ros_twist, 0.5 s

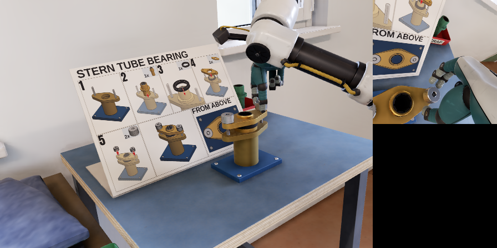R 391 -364 147, 0 1 -100, 24 -97 0, 40, tips 15 19 124, 24 75 126, 6 75 125, -10 40 66, -21 39 59. Base. Camera 291 392 383, 34 -88 -34, -94 -33 -9

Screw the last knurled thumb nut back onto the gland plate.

twist: {linear: {x: -0.002, y: 0.000, z: 0.001}, angular: {x: 0.00, y: 0.00, z: 0.71}}
gripper: {position: 0.041}
thumb: {thumb_x: 0.000, thumb_y: 0.000, thumb_z: 0.000}
index: {index_x: 0.000, index_y: 0.000, index_z: 0.000}
middle: {middle_x: 0.000, middle_y: 0.000, middle_z: 0.000}
ring: {ring_x: 0.000, ring_y: 0.000, ring_z: 0.000}
little: {little_x: 0.000, little_y: 0.000, little_z: 0.000}
cmd_vel: {linear: {x: 0.000, y: 0.000}, angular: {z: 0.000}}
